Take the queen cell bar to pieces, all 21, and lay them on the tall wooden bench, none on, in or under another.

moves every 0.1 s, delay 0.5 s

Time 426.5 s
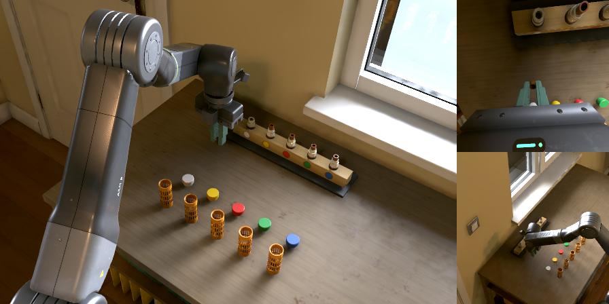C544 R505720482501600500582499443012e470607415

R499510498
R499505498
R500503498
hold
hold
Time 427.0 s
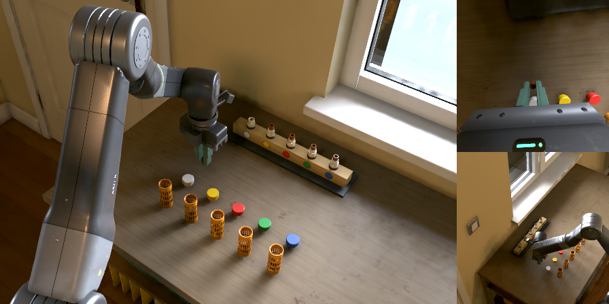C544 R497729474501600499582499443012e467605415

hold
R500499499501500500518
hold
hold
hold
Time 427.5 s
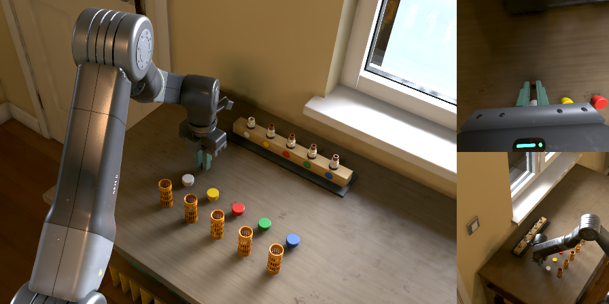C544 R497733473501600499582499443012e467607416

hold
hold
hold
hold
R500495499
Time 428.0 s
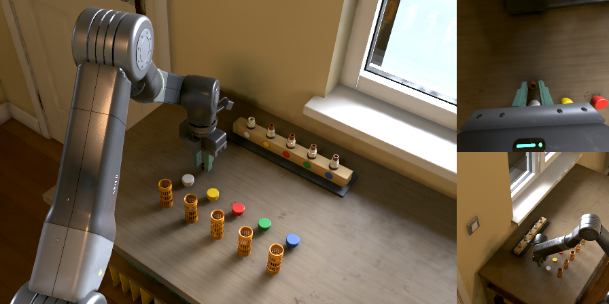C544 R497733473501600500582499443030e467607416

R501491499
R502485500
R505481501
R511480504
R517482508
R525484511
R532485514
R536484516
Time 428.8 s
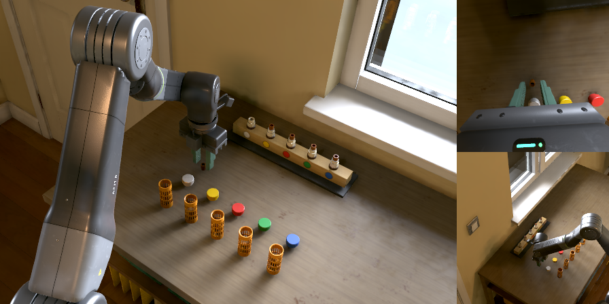C544 R498730473501600500582499443030e467605415

R537483517
R538484517500500500500
R538486518
R535490519
R531493519
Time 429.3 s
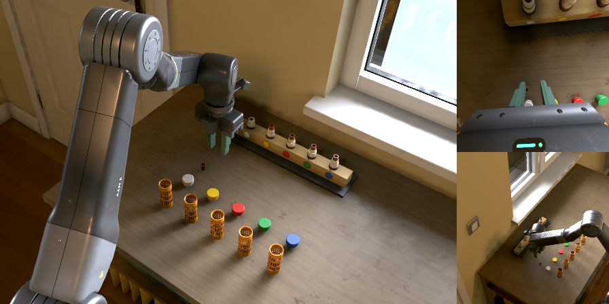C544 R509720478501600500582499443030e472606414

R527496517
R523499514
R517503511
R512506509
R506510505
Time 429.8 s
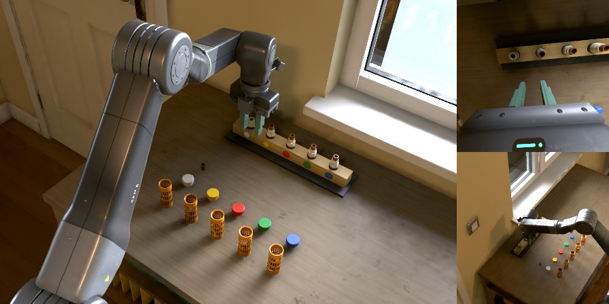C544 R529713488501600500582499443030e482615418

R503513502
R501511500
R500506499
R499502498
hold
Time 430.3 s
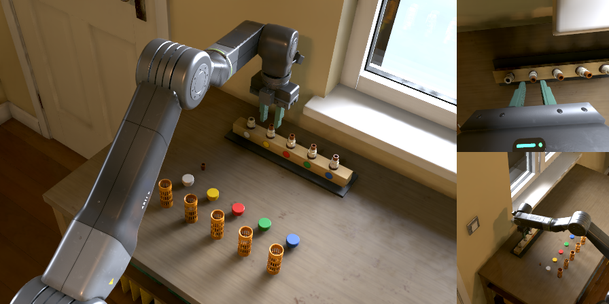C544 R540714496501600500582499443030e489626424

hold
hold
R500499499500500500496
hold
hold
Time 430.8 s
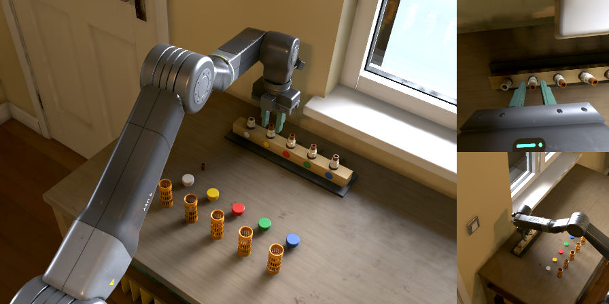C544 R541718496501600500582499443030e489628425

hold
R499499499500500500496
hold
R500499499500500500496
hold
R500500499500500500496
hold
R499499499500500500496
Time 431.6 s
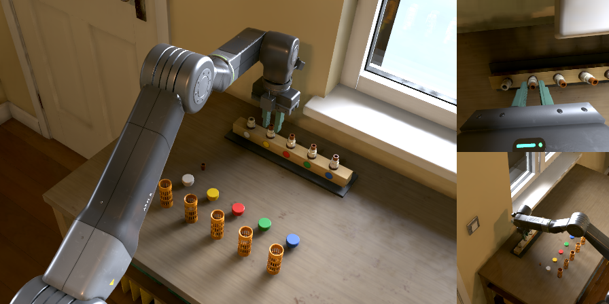C544 R541718496501600500582499443023e489628425

hold
R500499499500500500497
hold
R500499499500500500497
hold
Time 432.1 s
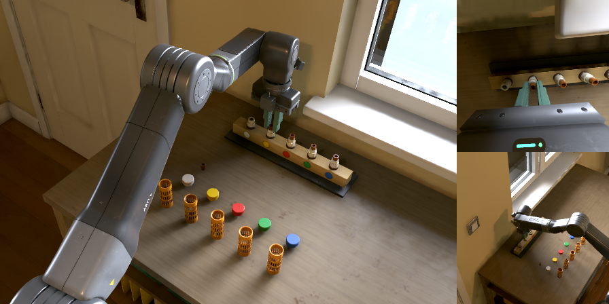C544 R541719496501600499582499443015e489629425

hold
R500498499
R500497499
R500496499
R500496498
R500495498
R500495499
R500493499
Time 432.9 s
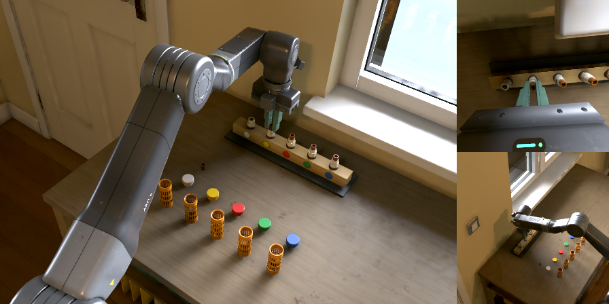C544 R541718496501600499582499443012e489629425

R499493499
R499493499
R500494499
hold
R500498499
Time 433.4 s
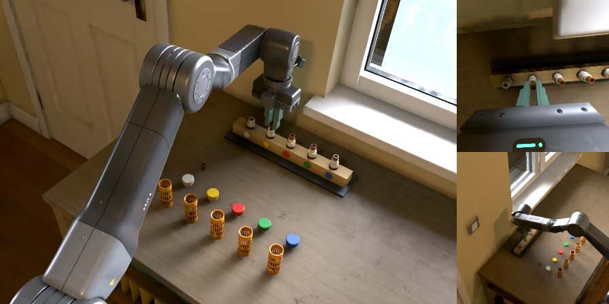C544 R541716496501600499582499443012e489628425

hold
hold
R499497498
R498494496
R494495491
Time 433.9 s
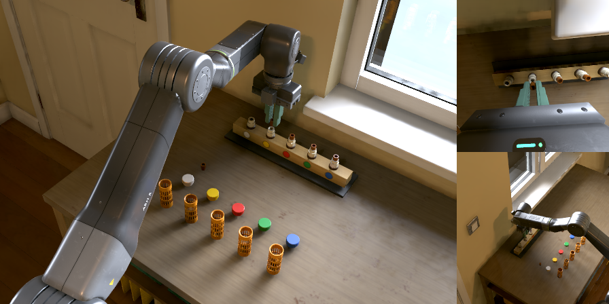C544 R541714496501600499582499443012e489627424

R489497486
R484498480
R479499474
R475504470
R473509467
R473513466
R474515467
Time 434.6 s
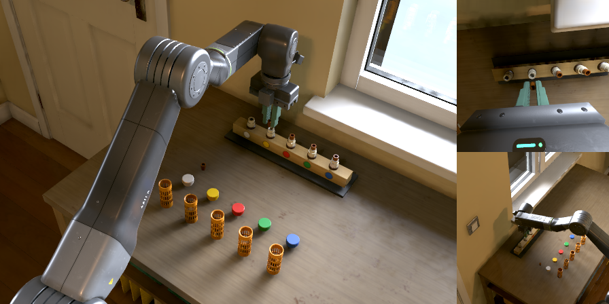C544 R539712493501600499582499443012e487622422

R476516469
R479516471
R482516476
R485517481
R489518487
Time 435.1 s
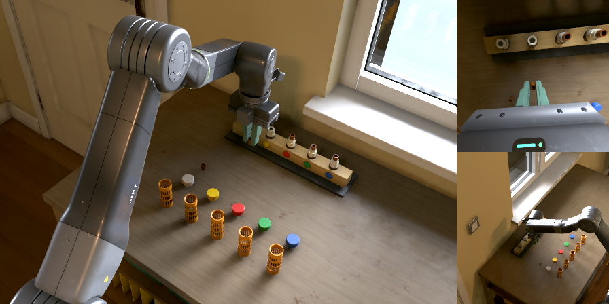C544 R525716478501600500582499443012e480608413

R494518492
R498515497
R500511499
R500507499
R499503499
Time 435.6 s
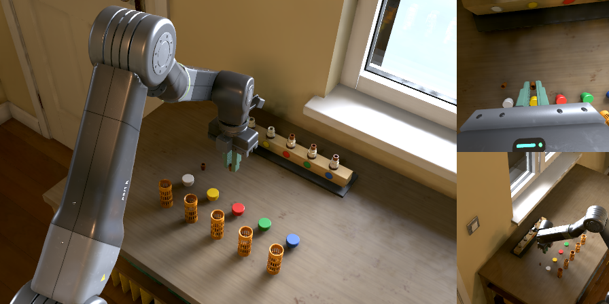C544 R514725464501600500582499443012e476603409

R499501499
R500500499
hold
hold
R500499499501500500518
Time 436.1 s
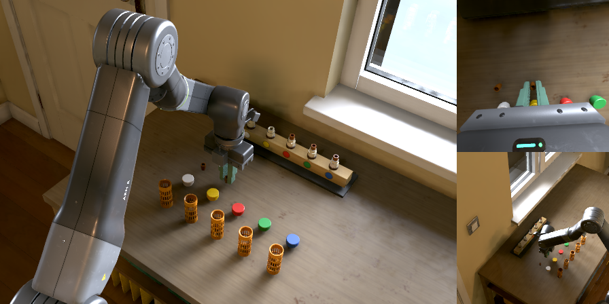C544 R513733462501600499582499443012e476605412

hold
R500499499500500500500
hold
hold
hold
hold
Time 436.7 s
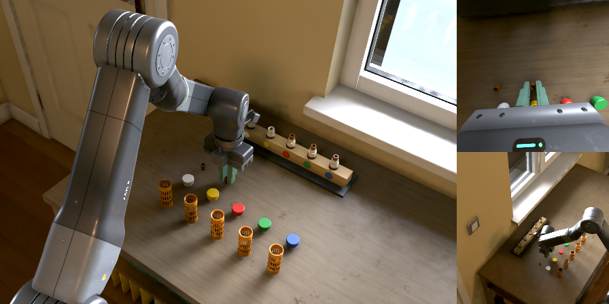C544 R513733462501600500582499443012e476605412

hold
hold
hold
hold
hold
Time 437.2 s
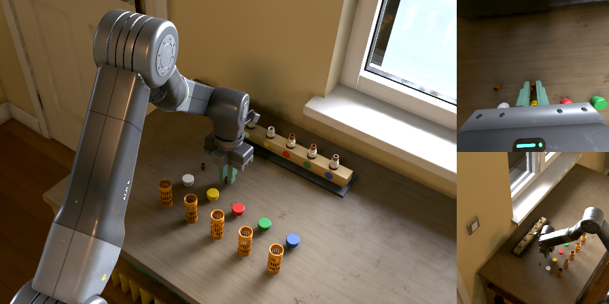C544 R513733462501600500582499443020e476605412

R499495499
R500491499
R501485500
R504481502
R510480505
R516483508
R524485512
R530484516
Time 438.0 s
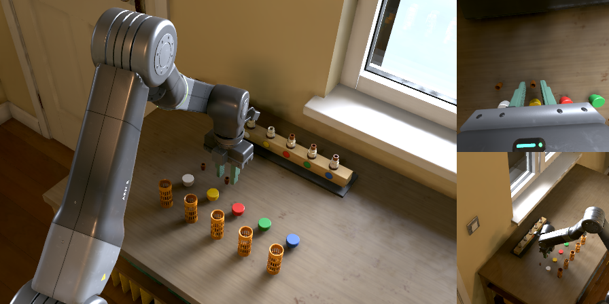C544 R513731462501600500582499443030e476604411

R534483518
R535484519
R535485520
R534487520
R532489520
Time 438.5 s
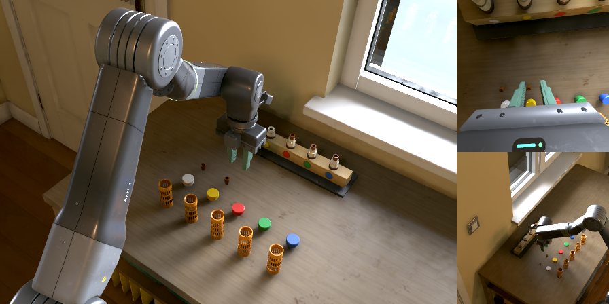C544 R522721467501600500582499443030e478603409

R529492519
R524496517
R520499515
R516502512
R512506508
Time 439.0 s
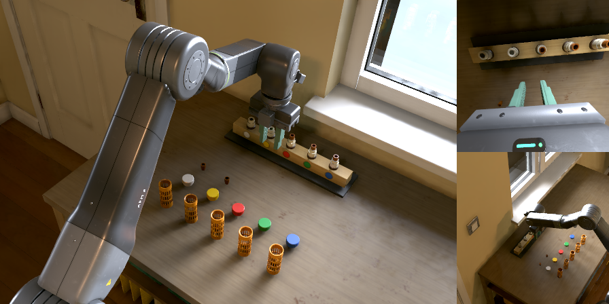C544 R540714478501600499582499443030e487612413

R506510504
R502512501
R500510500
R500506499
R500502499
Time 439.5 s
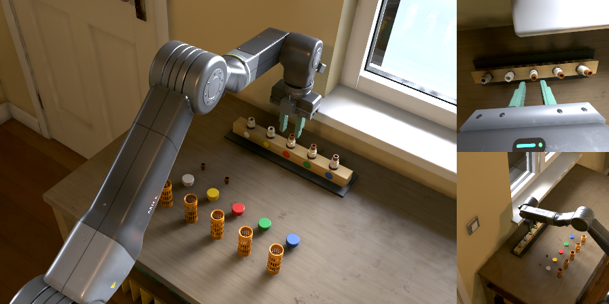C544 R552713486501600499582499443030e495623419

hold
hold
R500499500500500500496
hold
hold
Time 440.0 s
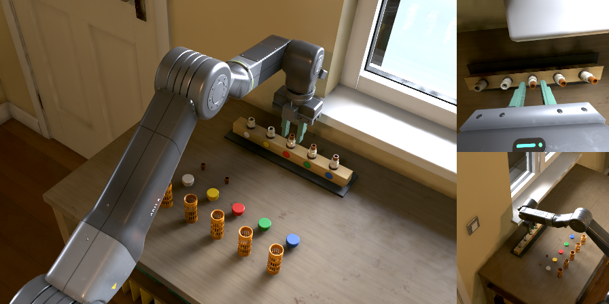C544 R553718487501600499582499443030e496627421

R499499499
R499499499500500500496
hold
R500499499500500500496
hold
R499499499500500500496
